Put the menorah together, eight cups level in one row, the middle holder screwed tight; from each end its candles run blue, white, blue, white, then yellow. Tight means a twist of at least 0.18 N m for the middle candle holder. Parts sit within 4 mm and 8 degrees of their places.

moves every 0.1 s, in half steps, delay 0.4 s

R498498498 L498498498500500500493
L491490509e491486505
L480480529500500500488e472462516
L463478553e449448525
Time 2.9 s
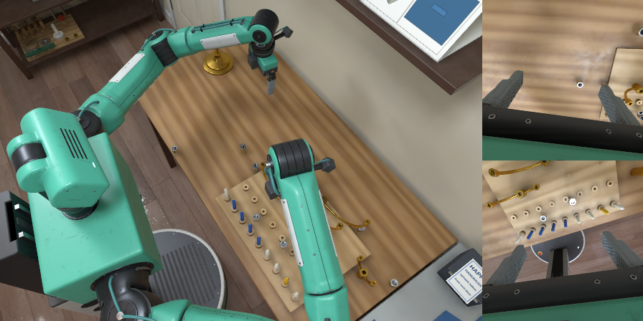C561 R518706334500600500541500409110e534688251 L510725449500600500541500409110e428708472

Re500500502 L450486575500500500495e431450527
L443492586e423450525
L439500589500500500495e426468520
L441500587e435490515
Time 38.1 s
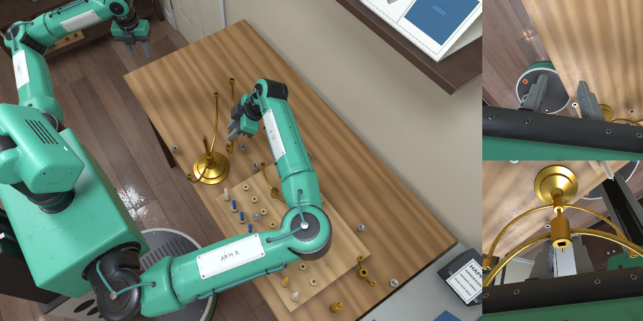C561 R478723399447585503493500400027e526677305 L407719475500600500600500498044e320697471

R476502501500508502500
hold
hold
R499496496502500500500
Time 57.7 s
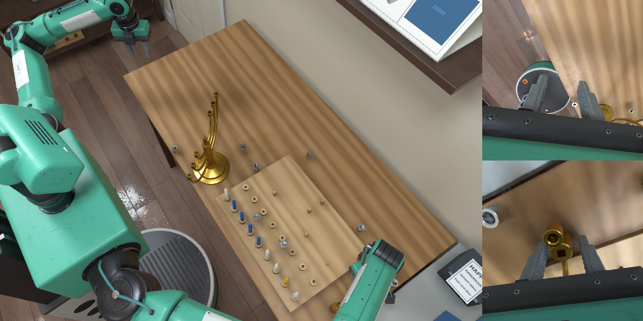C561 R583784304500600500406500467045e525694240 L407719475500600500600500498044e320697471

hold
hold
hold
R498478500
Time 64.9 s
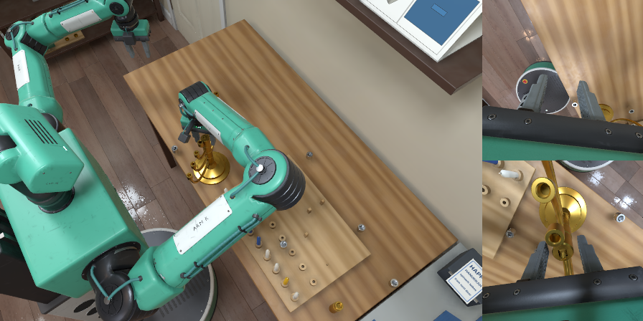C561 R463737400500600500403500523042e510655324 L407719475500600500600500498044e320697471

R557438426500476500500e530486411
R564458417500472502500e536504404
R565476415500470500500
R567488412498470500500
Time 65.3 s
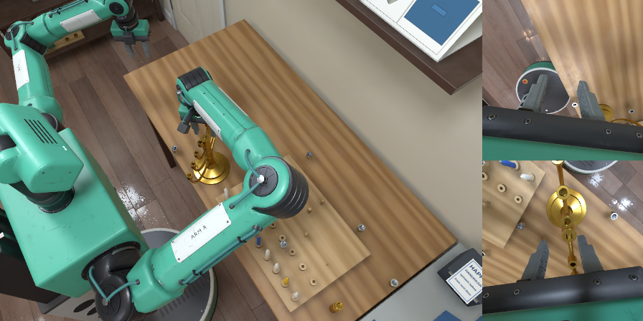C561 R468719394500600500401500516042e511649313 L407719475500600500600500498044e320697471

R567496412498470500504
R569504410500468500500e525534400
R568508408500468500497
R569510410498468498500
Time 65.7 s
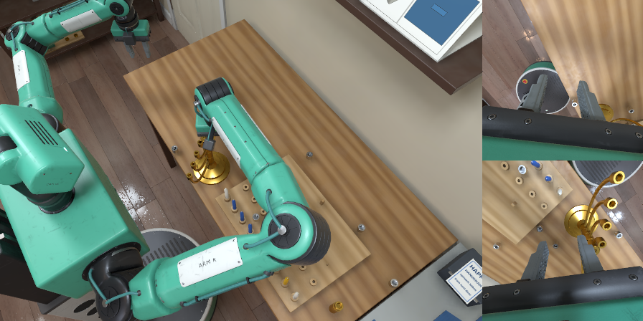C561 R483713376500600500400500494042e519651290 L407719475500600500600500498044e320697471

R565514415498470498500
R567518414500470500500e501546403
R567520412500468500500e493544404
R567522410500468500500e488548409
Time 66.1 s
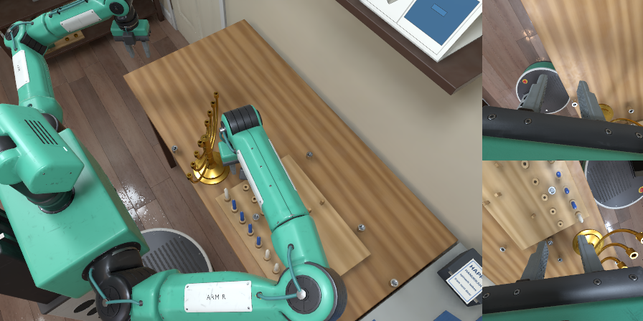C561 R498715357500600500405500470043e524660267 L407719475500600500600500498044e320697471

R567524412498468498500e486552413
R567528414498468498500e481548420
R564532417500470500500e475546423
R562536417500470500500e472546427
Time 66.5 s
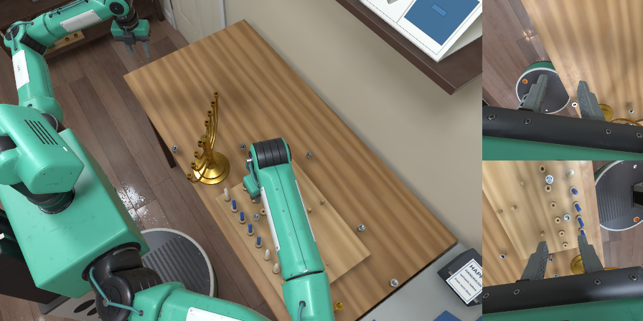C561 R513719338499600500415500448043e523670245 L407719475500600500600500498044e320697471

R564540417500468498500e471546437
R562546419500468498500e468540440
R560548419500470500500
R560550421498470500500
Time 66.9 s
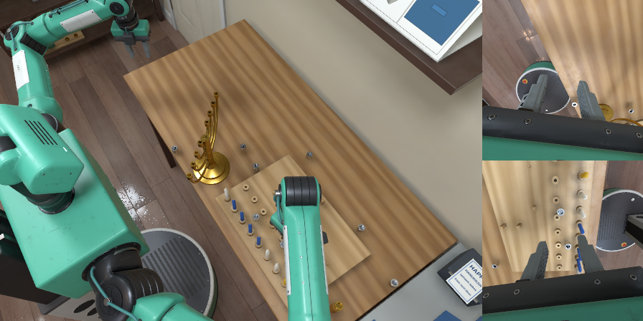C561 R527726320499600500429500429043e517681227 L407719475500600500600500498044e320697471

R562552423498470498500
R561552425500470498500
R557554426500470500500
R551562429500472500500
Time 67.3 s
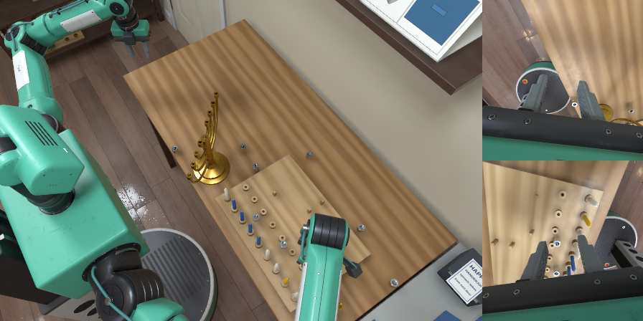C561 R543739300499600500450499413043e510690215 L407719475500600500600500498044e320698471

R546568437500476498500
R530564456500482498500
R517554474500490498500
R507530489
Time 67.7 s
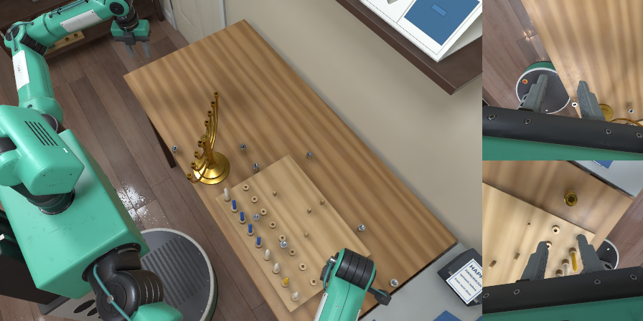C561 R555752284499600500470500405043e504696208 L407719475500600500600500498044e320698471

R499508496
hold
R498496500
hold
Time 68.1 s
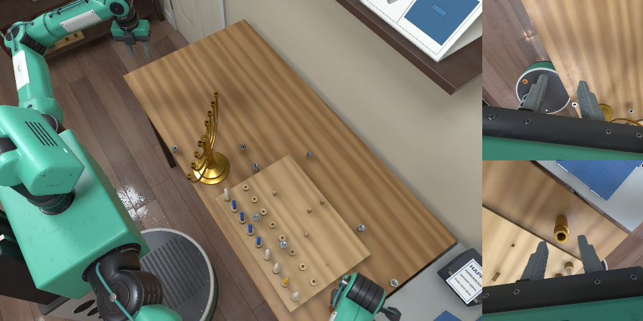C561 R559762279499600500477500403043e502698206 L407719475500600500600500498044e320698471

hold
R498498502
hold
R498498502
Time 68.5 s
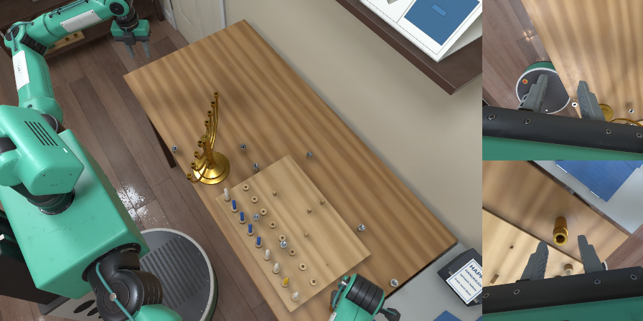C561 R559762279500600500477500403043e502698206 L407719475500600500600500498044e320698471

R498498500
hold
hold
R498520498
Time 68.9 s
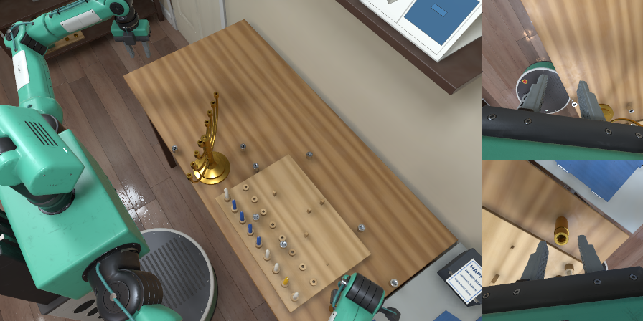C561 R559762280500600500477500403043e502698206 L407719475500600500600500498044e320698471

R498542500500498500500
R498554500e507500509
R500552498e505496509
R500540498
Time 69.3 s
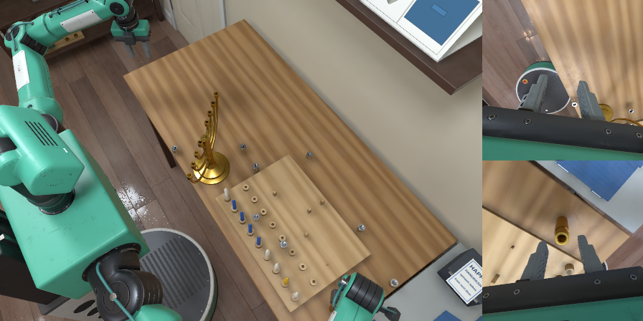C561 R559764280500600500477500403043e502698206 L407719475500600500600500498044e320698471

R498524500
R496512501
hold
R498498498
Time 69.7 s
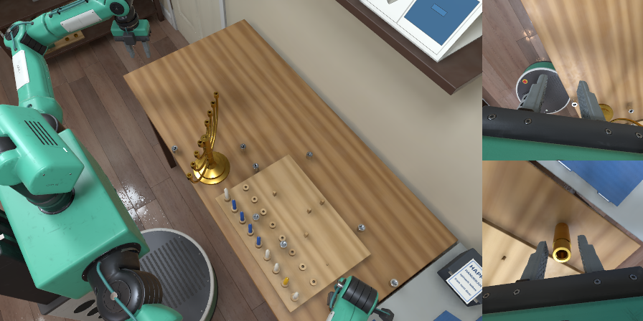C561 R559775280500600500477500403043e504698208 L407719475500600500600500498044e320697471

R498498498502500500473
hold
hold
hold
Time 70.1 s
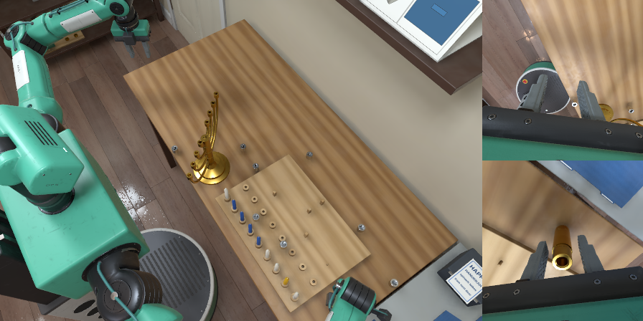C561 R559776280500600500477500403043e504698208 L407719475500600500600500498044e320697471

hold
hold
hold
hold
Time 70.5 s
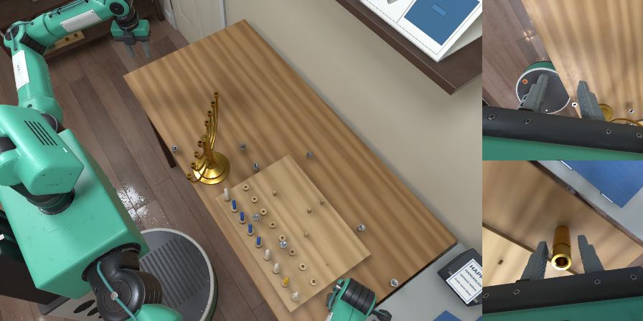C561 R559776280500600501477500403043e504698208 L407719475500600500600500498044e320697471

hold
hold
R498478502500496500500
R497458506500492500500
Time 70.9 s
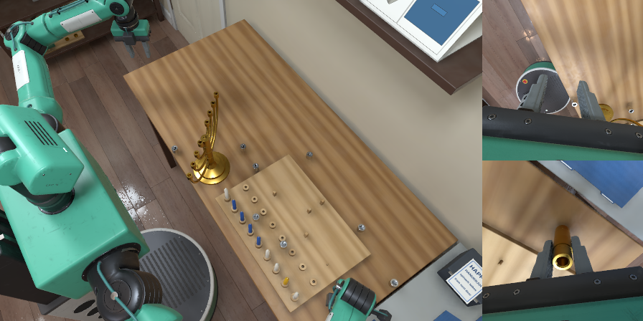C561 R559776280500600500477500403025e504698208 L407719475500600500600500498044e320697471

R486446528500482498500
R473442552500472498500
R463446574500466500500
R459454584500464502500
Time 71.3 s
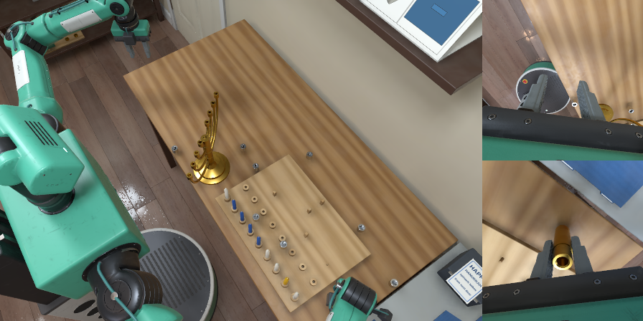C561 R559772280500600500480500402025e504698207 L407719475500600500600500498044e320697471

R456458591500462500500e541472553
R454460591500462500500
R454458591500464500500
R452460591500464500500
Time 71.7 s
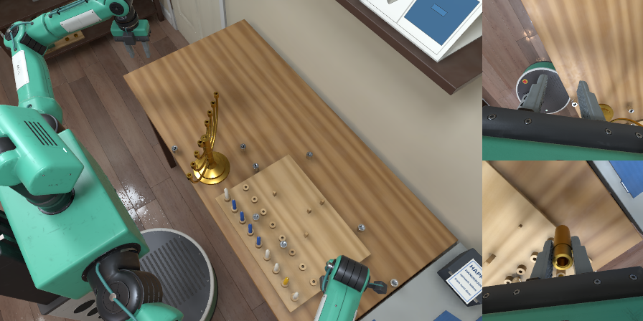C561 R552761295500600500504500400025e509695213 L407719475500600500600500498044e320697471

R452460591500464500500
R452458591500464500500e536466576
R450460591502462502500
R445462590502462502500
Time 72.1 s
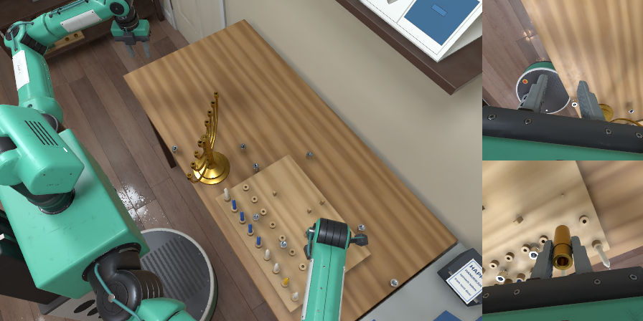C561 R542753316500600500533500405025e518689226 L407719475500600500600500498044e320697471

R443466586500464500500
R441464585500462500500e522468588
R436462581500462500500
R434460577502464500500
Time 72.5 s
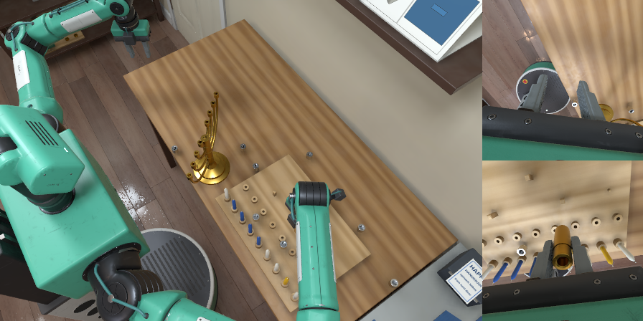C561 R529744339500600500561500421025e525683243 L407719475500600500600500498044e320698471

R433460574502464500500
R433460572500462502500e502472589
R431462572500462500500e496470593
R427462572502464500500e494476590
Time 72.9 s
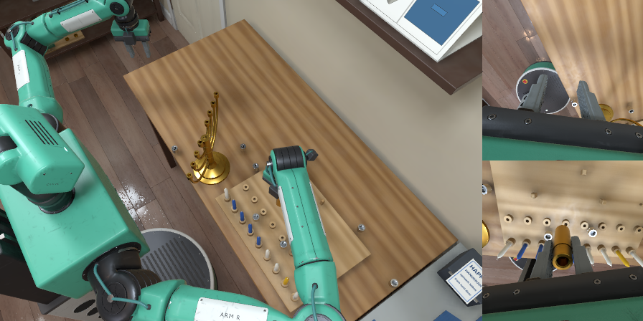C561 R517737355500600500579500438025e529677262 L407719475500600500600500498044e320697471

R423462571502464500500e488478592
R418460565500464500500e482476593
R415460562500462500500e478478592
R417462560500462502500e475482586
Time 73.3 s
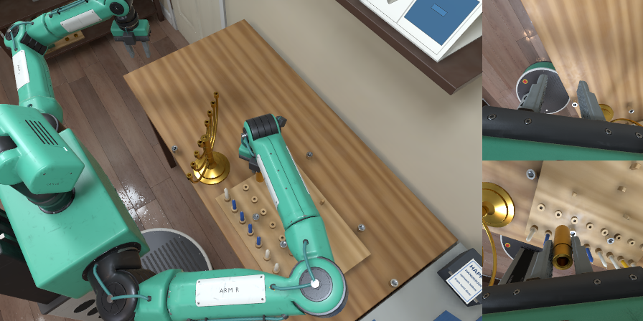C561 R502729371500600500593500463025e528670282 L407719475500600500600500498044e320697471

R419468557500464502500e471484585
R421472559502464500500e467486583
R425476558502462500500e465492581
R431480554500464500500e464496577
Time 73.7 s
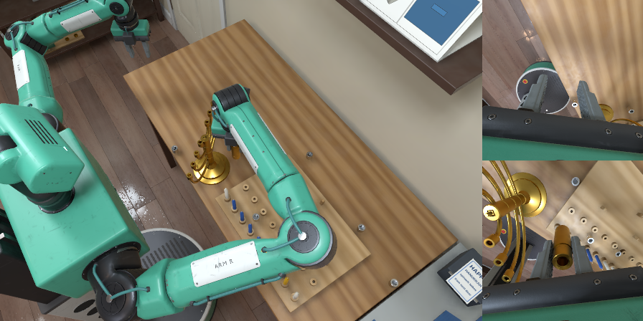C561 R484721386500600499600500491025e524665302 L407719475500600500600500498044e320697471

R445492540500470500500e472504560
R465504525502478502500e481508539
R483504510502488502500
hold
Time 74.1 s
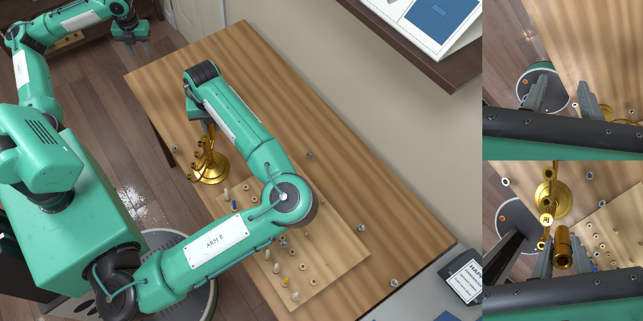C561 R466716401500600499598500522025e516662320 L407719475500600500600500498044e320697471

hold
hold
hold
hold
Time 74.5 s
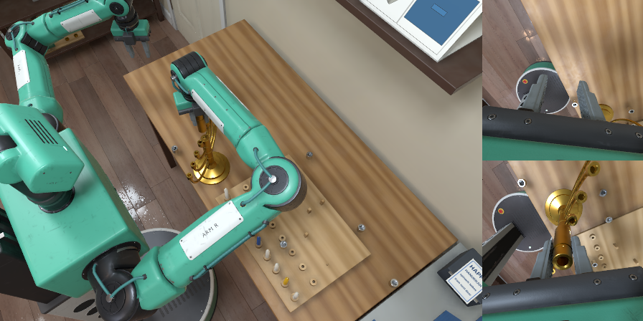C561 R462717403500600500596501529025e513663325 L407719475500600500600500498044e320697471

R499498494
hold
hold
hold
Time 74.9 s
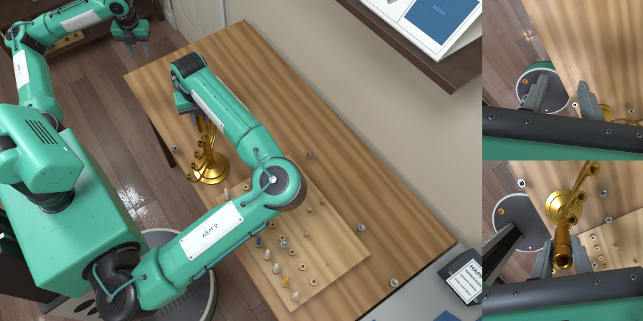C561 R462717404500600500596501529025e513663325 L407719475500600500600500498044e320697471

R499496496
R499498494
hold
hold
